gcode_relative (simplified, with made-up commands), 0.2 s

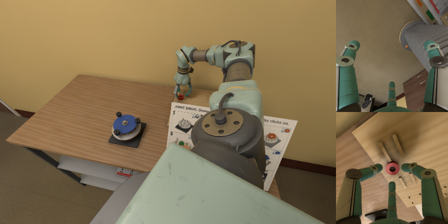R 348 -675 62, 0 0 -100, -79 61 0, 49, tips 0 -32 147, 29 16 147, -28 17 146. L 346 291 384, 0 0 -100, 0 -100 0, 142, tips 0 82 147, 71 -41 147, -71 -41 147. Base. Head -58 48. Camera 66 -69 632, 35 -57 -74, -85 -53 0

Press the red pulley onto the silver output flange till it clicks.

T1 G91 G1 X-0.9 Y0.2 Z-10.7 A0.0 B0.0 C0.0 S49.5
